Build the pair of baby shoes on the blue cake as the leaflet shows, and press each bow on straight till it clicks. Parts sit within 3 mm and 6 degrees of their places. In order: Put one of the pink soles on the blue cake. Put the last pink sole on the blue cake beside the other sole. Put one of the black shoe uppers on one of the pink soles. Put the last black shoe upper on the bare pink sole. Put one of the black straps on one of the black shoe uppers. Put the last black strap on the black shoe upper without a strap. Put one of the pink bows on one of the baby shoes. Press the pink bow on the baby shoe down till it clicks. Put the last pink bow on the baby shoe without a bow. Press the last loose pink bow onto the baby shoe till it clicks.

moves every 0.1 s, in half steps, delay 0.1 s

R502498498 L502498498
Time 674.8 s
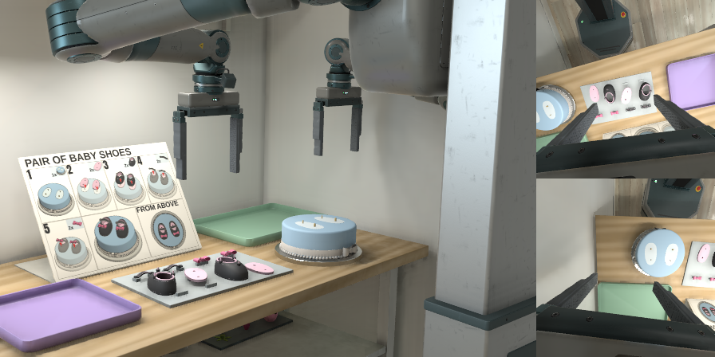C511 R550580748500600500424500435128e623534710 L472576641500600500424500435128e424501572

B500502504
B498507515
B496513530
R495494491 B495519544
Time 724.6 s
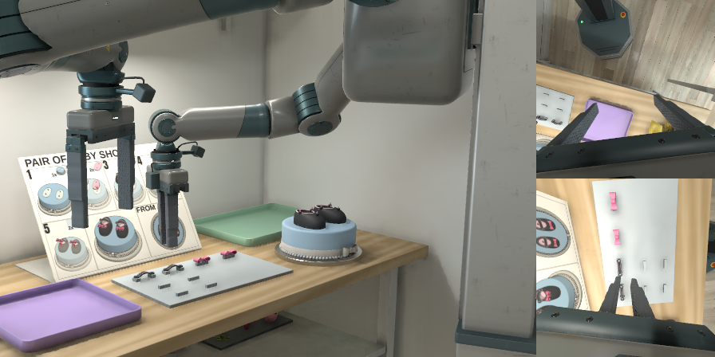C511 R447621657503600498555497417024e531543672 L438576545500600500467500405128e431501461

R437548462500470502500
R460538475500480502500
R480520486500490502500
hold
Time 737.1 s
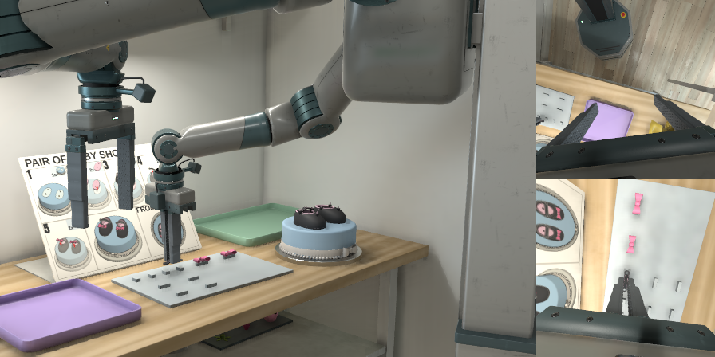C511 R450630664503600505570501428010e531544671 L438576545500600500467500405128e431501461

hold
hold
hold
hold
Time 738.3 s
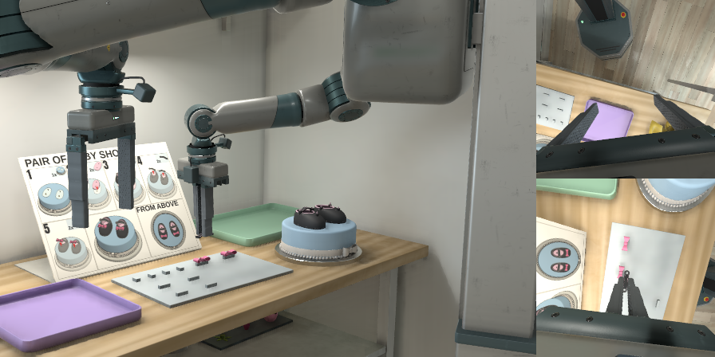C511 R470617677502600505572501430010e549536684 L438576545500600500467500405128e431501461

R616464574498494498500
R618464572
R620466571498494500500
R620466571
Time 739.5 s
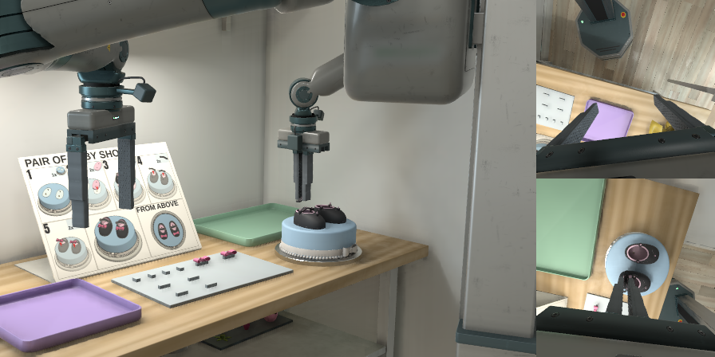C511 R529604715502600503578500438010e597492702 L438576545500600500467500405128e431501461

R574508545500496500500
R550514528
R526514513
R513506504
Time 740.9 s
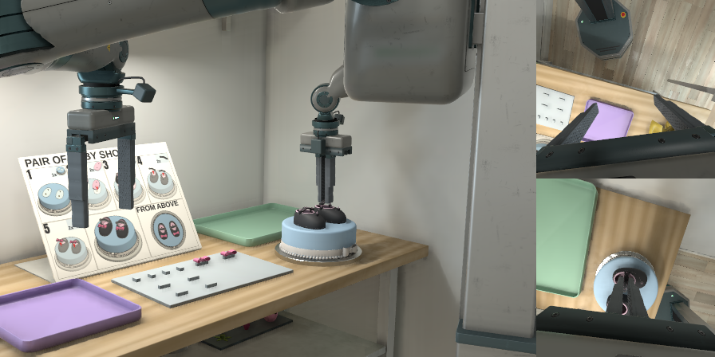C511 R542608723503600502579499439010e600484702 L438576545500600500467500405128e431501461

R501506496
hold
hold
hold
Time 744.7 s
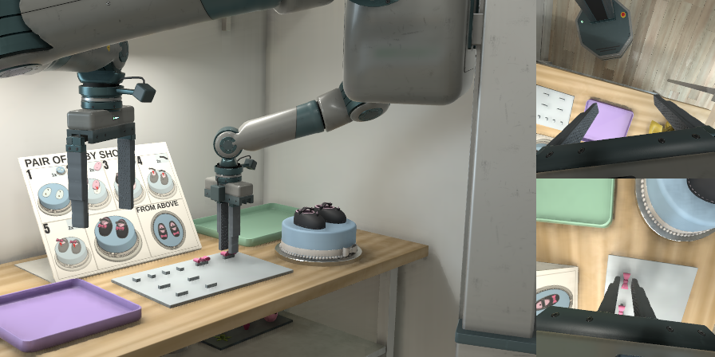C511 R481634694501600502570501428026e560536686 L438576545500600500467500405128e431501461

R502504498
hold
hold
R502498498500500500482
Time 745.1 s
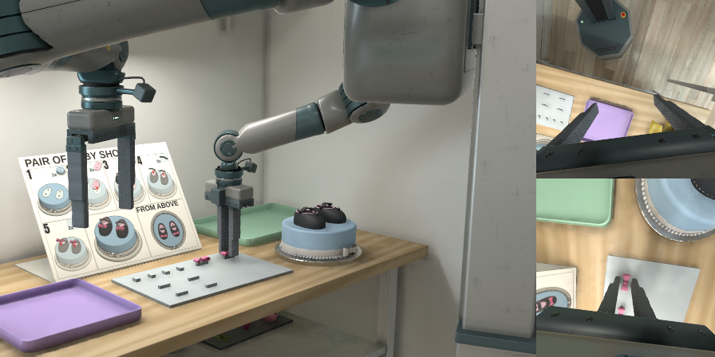C511 R481635694500600502570501428026e560537686 L438576545500600500467500405128e431501461

hold
hold
hold
R500494498
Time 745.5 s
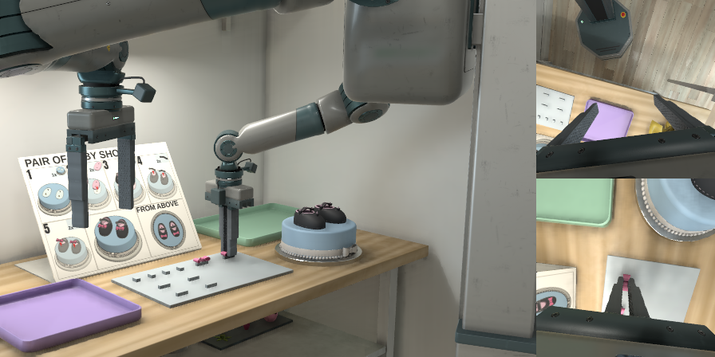C511 R481635694501600502570501428012e560537686 L438576545500600500467500405128e431501461

R500478498
R502460498
R502448500
R502452498
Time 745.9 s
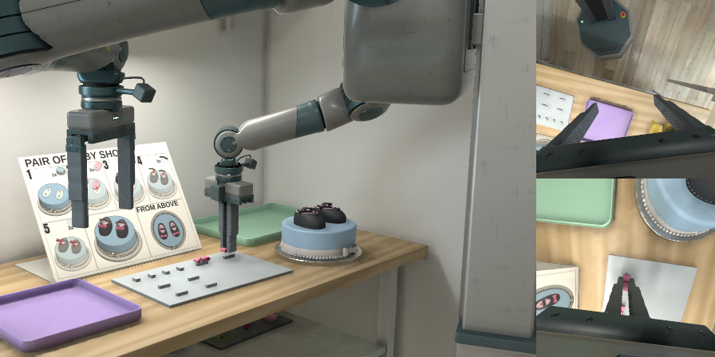C511 R481632694500600502570501428012e560536687 L438576545500600500467500405128e431501461

R502466498
hold
hold
hold
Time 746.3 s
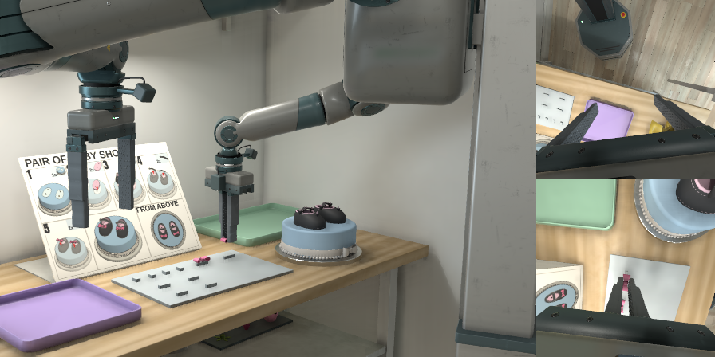C511 R481627694500600502570501428012e562533689 L438576545500600500467500405128e431501461

hold
R512482498
R524466501
R553446505
R582436508498502500500
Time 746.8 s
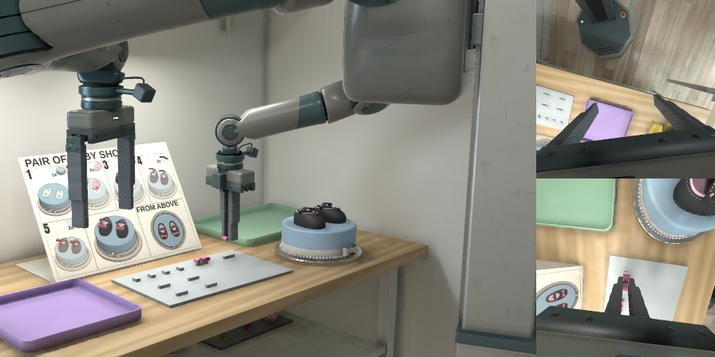C511 R482625694501600502570501428012e563531690 L438576545500600500467500405128e431501461

R604432513
R619434513498502498500
R625440514498502496500
R627444514
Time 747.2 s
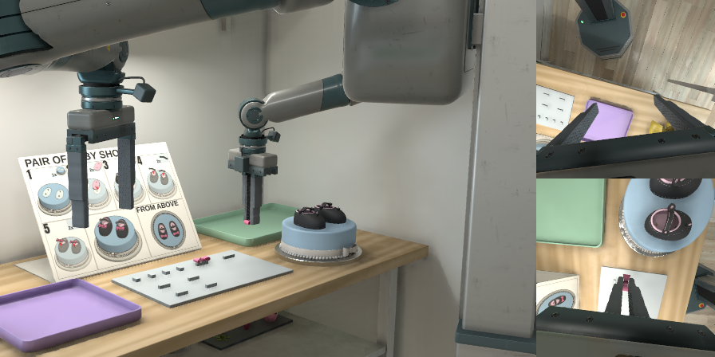C511 R497614696500600502569502428012e578520696 L438576545500600500467500405128e431501461

R631452513498502496500
R631458515498502498500
R625470514
R611486514498502498500
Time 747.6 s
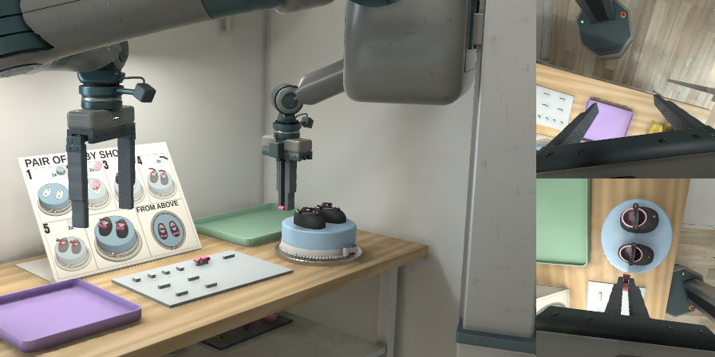C511 R519606699502600502568500427012e594501701 L438576545500600500467500405128e431501461

R582502508
R551516506
R524514501
R510508501
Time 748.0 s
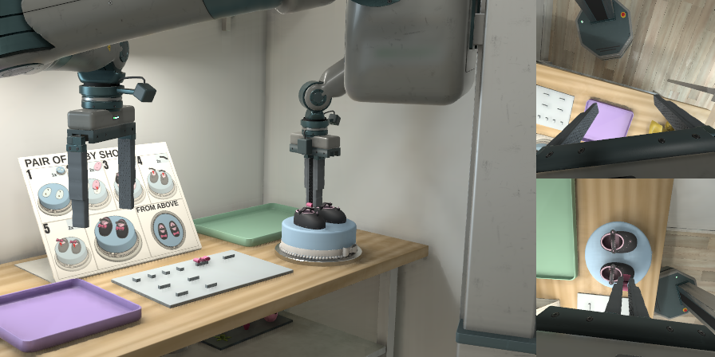C511 R534606701502600500568499426012e600486702 L438576545500600500467500405128e431501461

hold
hold
hold
hold
R502500498
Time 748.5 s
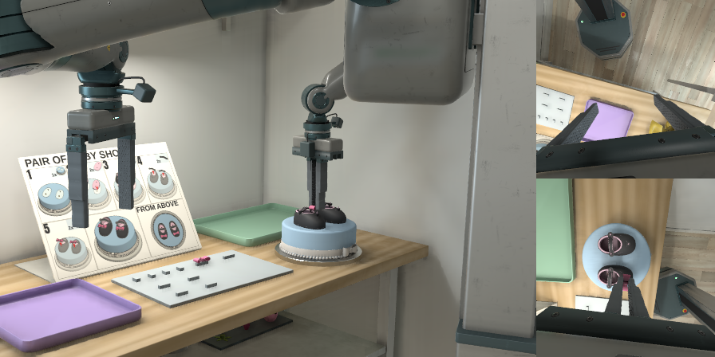C511 R535607701502600500568499426012e600486702 L438576545500600500467500405128e431501461

R502504498
R502506498
R501508496
R501508496
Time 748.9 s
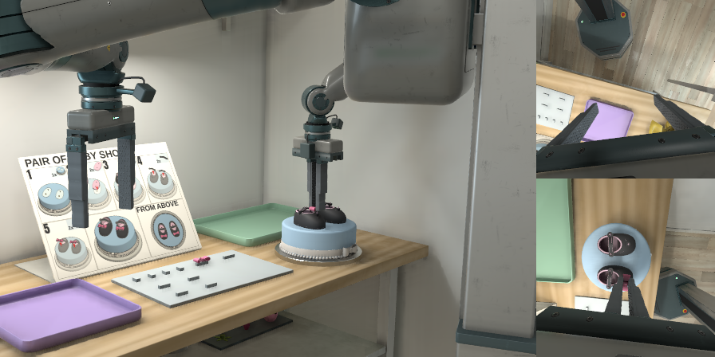C511 R535608701502600500568499426012e600487702 L438576545500600500467500405128e431501461

R501506496
hold
R502500498
hold
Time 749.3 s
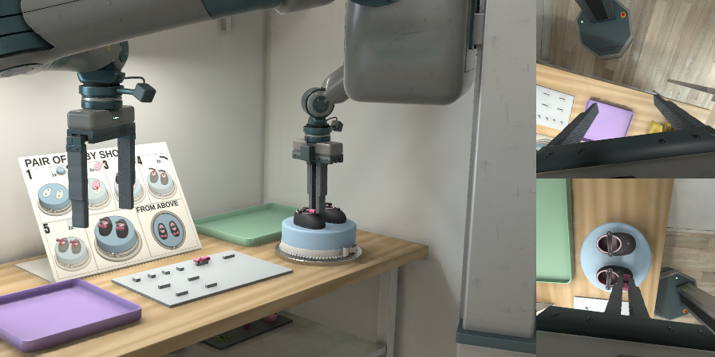C511 R535609701502600500568499426012e600488701 L438576545500600500467500405128e431501461

hold
R502500498498500500500
R500504498
R500506498498500502500
R500506498
hold
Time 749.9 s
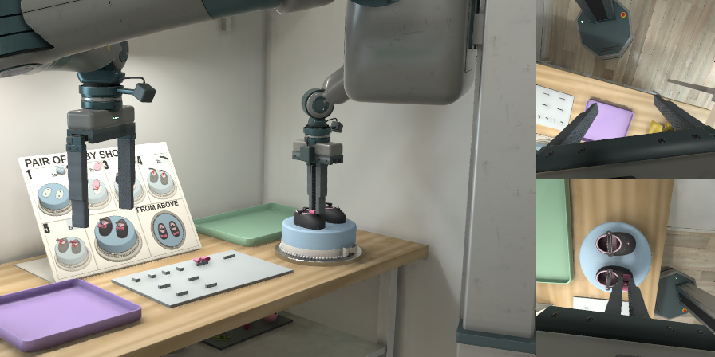C511 R535610701502600499567498426012e600489701 L438576545500600500467500405128e431501461

R502504498
R502502498
R502498498
R502494498
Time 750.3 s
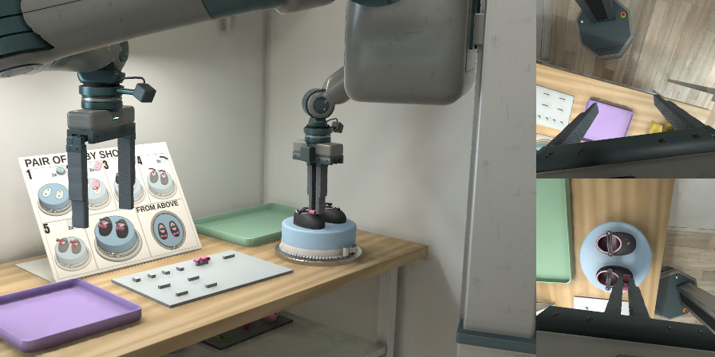C511 R535610701502600500567498426012e600489701 L438576545500600500467500405128e431501461

R502492498
hold
R502492498
hold
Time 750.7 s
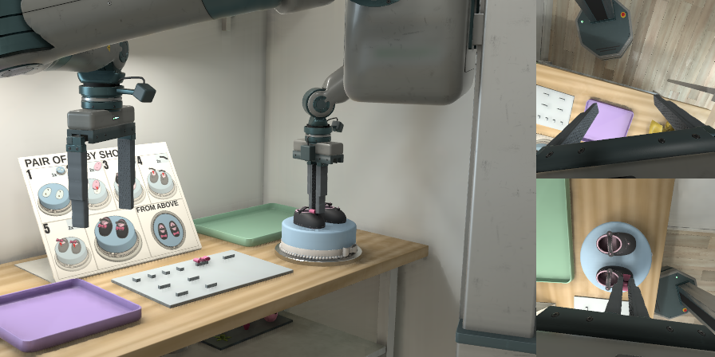C511 R535609701502600499568498426012e600488701 L438576545500600499467500405128e431501461

hold
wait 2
R502500498498500502500
R502502498499502504500
R504504499
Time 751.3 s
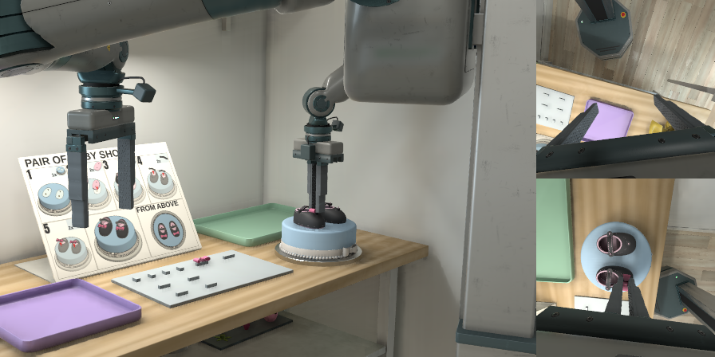C511 R535609701501600499568498426012e600487701 L438576545500600500467500405128e431501461

hold
R502500498
hold
hold
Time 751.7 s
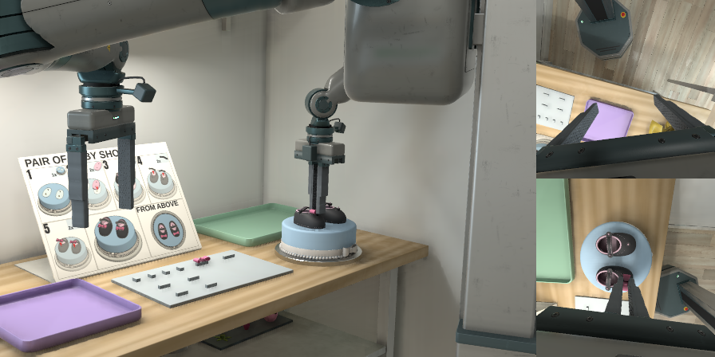C511 R535610702500600499567499426012e600487701 L438576545500600500467500405128e431501461

R502500498498500500514
R502498498498500500513
R502498498
hold
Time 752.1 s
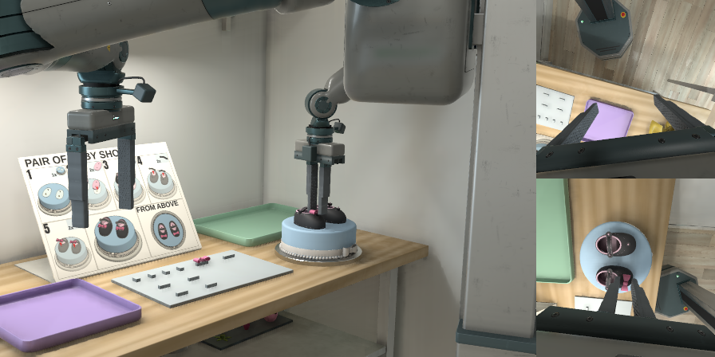C511 R535610702500600498567499426025e600487701 L438576545500600500467500405128e431501461

hold
hold
R498482496
R491468493
R468462486502498500500
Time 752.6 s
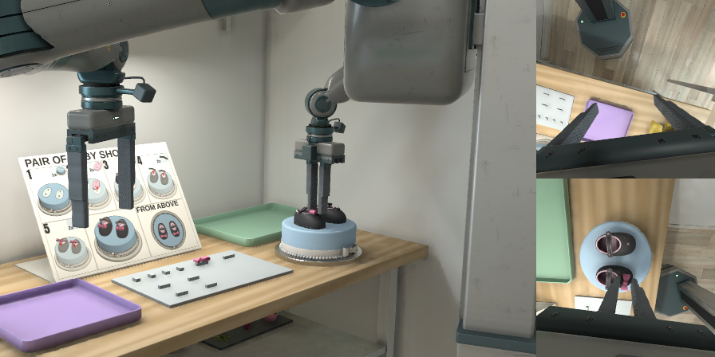C511 R535609701500600498567498426025e600487701 L438576545500600500467500405128e431501461

R438472476
R407492466502498500500
R384510460
R376524459504498499500
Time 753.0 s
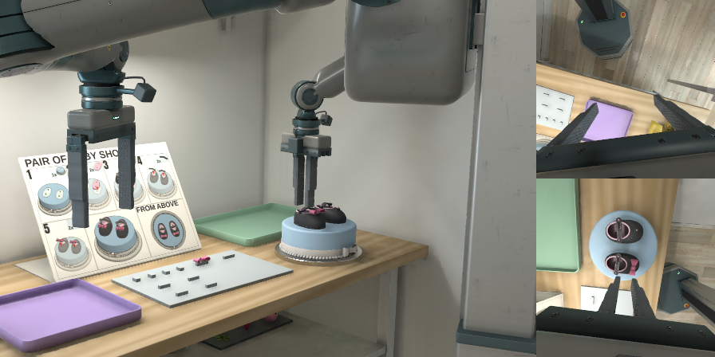C511 R524605698500600499568499426025e598491701 L438576545500600500467500405128e431501461

R372532458e412632477
R373536456
R375540456504498501500
R377544455
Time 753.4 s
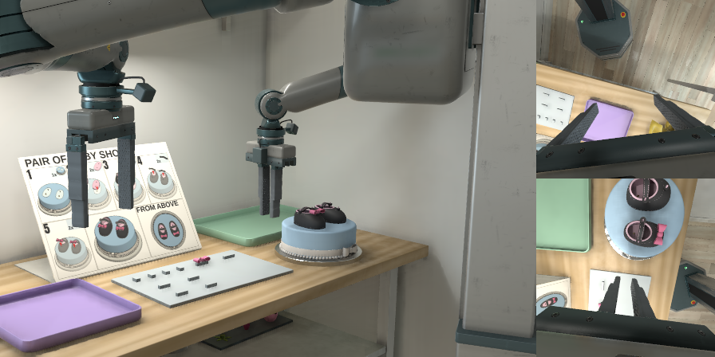C511 R503611691500600500568499427025e585513698 L438576545500600499467500405128e431501461

R379548455504498501500
R380550457
R382552459504498499500
R392554463
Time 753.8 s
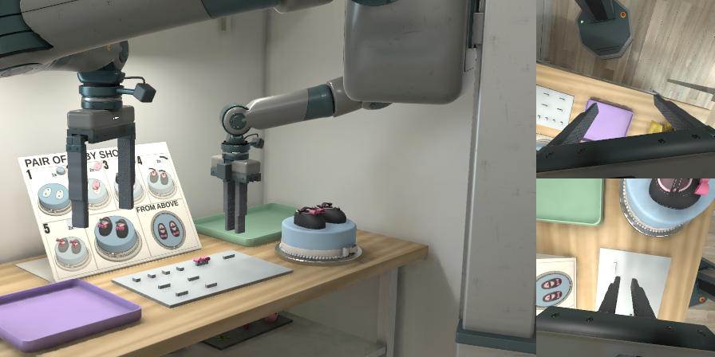C511 R482619684500600501569500428025e567529691 L438576545500600499467500405128e431501461

R407550468504498501500
R434544476
R458534483
R481520490
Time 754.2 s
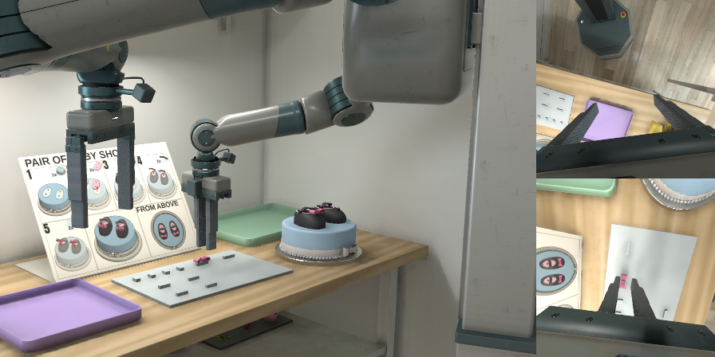C511 R467628679501600502570501428025e551538683 L438576545500600500467500405128e431501461

hold
hold
R502498500
hold
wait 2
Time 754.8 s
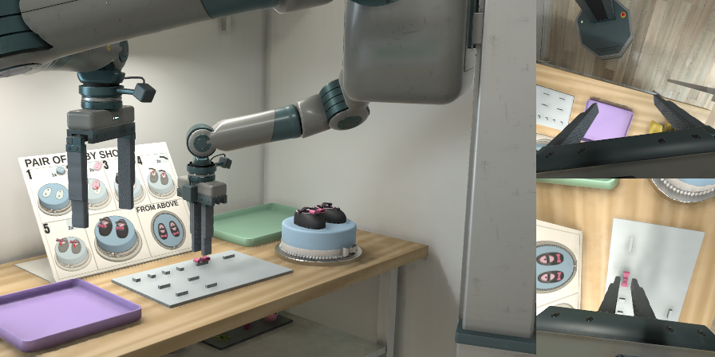C511 R466630679500600503570502428025e548540681 L438576545500600500467500405128e431501461

R502508500
R502518500
R502524498
R502520498
R502514498
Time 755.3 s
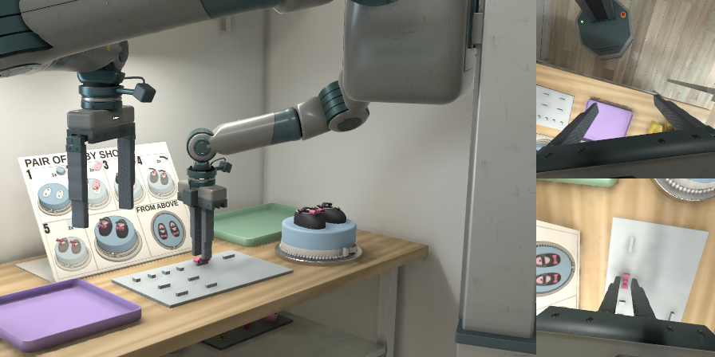C511 R466633679500600503570502428025e548541680 L438576545500600500467500405128e431501461

R502510498
R502506498
hold
hold
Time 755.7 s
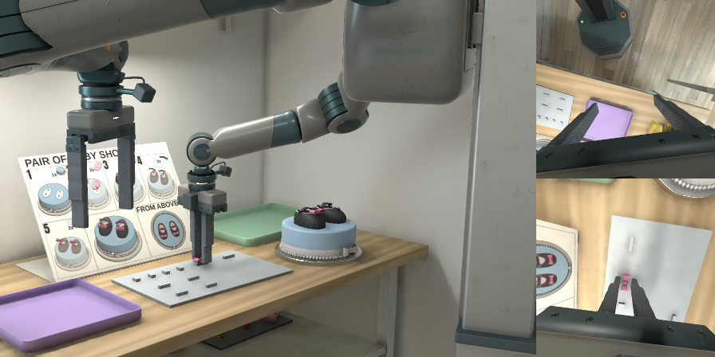C511 R466635679500600503570502428025e547542679 L438576545500600500467500405128e431501461

R500498498500500500483
hold
hold
hold
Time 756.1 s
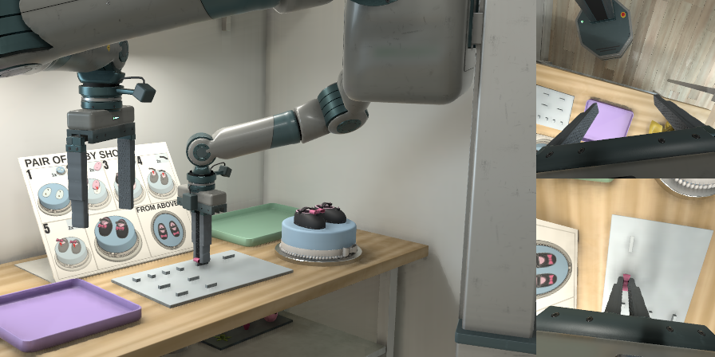C511 R466635679500600503570502428012e547542679 L438576545500600500467500405128e431501461

R502494500
R502478500
R502460500
R502450498
R504452498
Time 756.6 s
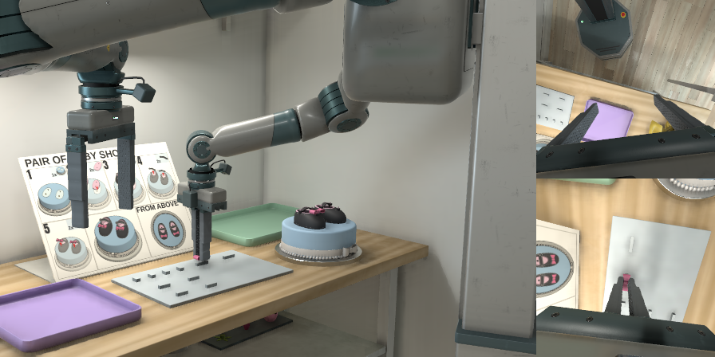C511 R466633679500600503570502428012e548541680 L438576545500600500467500405128e431501461

R502466498
hold
hold
hold
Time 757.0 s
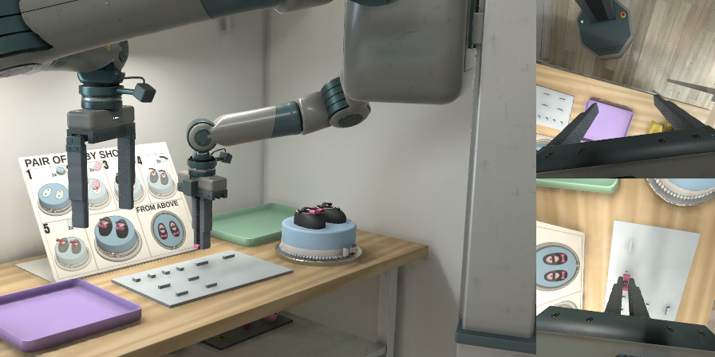C511 R466627679500600503570502428012e549539682 L438576545500600500467500405128e431501461

hold
R510482503
R523464509500498500500
R551446522
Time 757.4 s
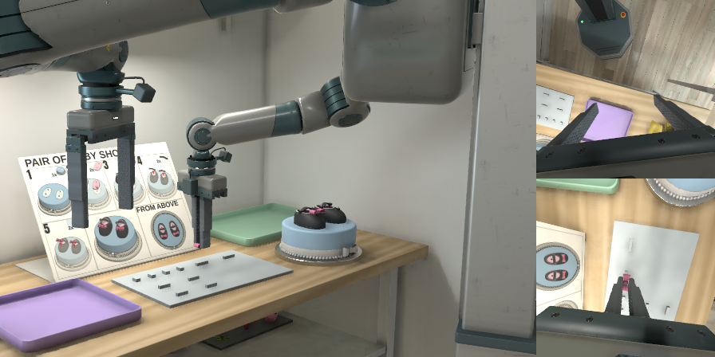C511 R466626679500600503570502428012e549539682 L438576545500600500467500405128e431501461

R579438534500496498500
R603438545500496498500
R616444552500494498500
R622452553498494498500
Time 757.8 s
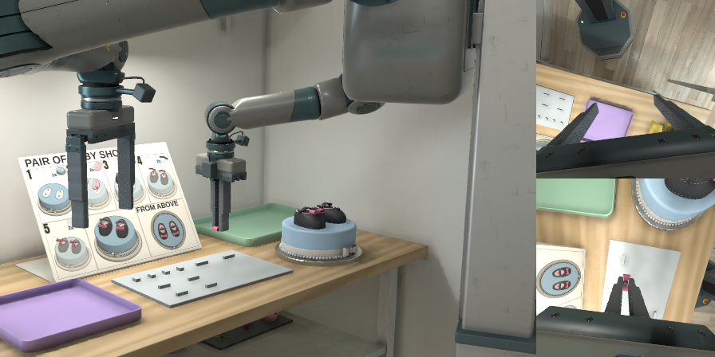C511 R479616685500600503571502430012e560532689 L438576545500600500467500405128e431501461

R624458553498494496500
R626462552499494496500
R626464554
R626466554500494498500
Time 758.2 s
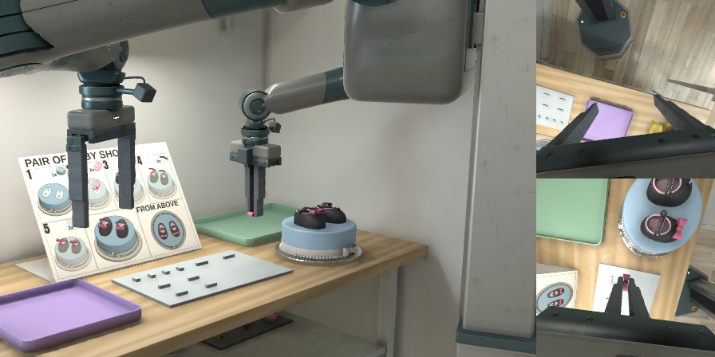C511 R499609694501600503574501432012e578519696 L438576545500600500467500405128e431501461

R626470554500494498500
R628474554500494498500
R630478554500494498500
R630484554500494498500
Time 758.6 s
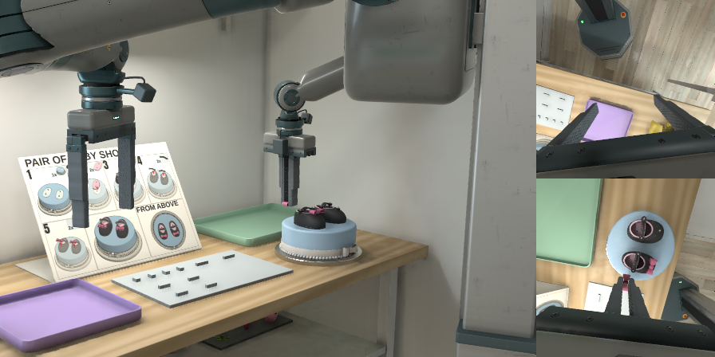C511 R520605704502600503576500435012e593500701 L438576545500600500467500405128e431501461

R628490554500494498500
R619498551500494498500
R607506547500496498500
R579514534
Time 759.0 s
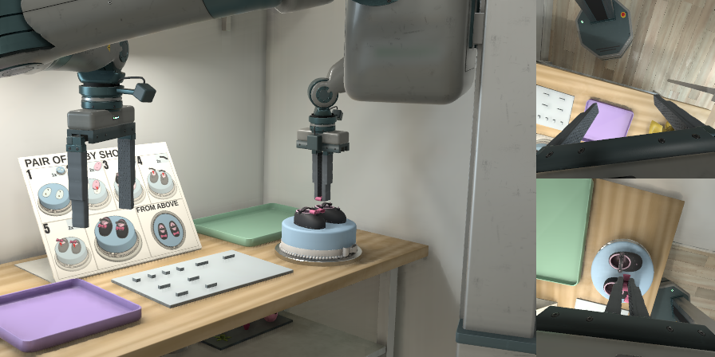C511 R541604713503600503578499438012e601480702 L438576545500600500467500405128e431501461

R551520522500498498500
R525514509
hold
R504500498
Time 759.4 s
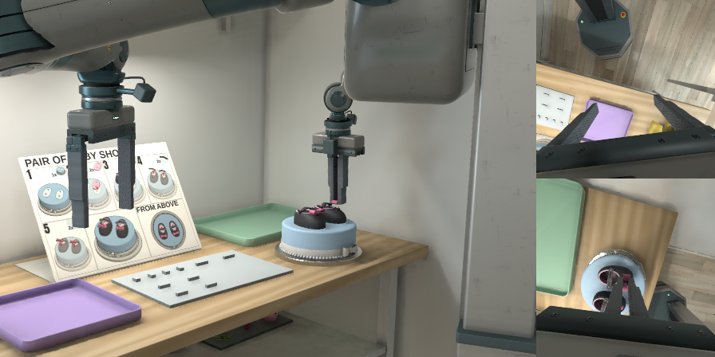C511 R550607717504600502579498438012e602476702 L438576545500600500467500405128e431501461

hold
hold
hold
R500500498502500500500
R500504498
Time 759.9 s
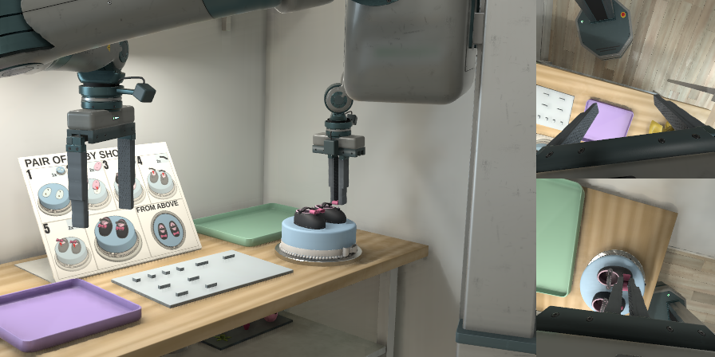C511 R550607717504600503579498439012e602476702 L438576545500600500467500405128e431501461

R499506496
R501506496502500500500
R501506496
R501506496
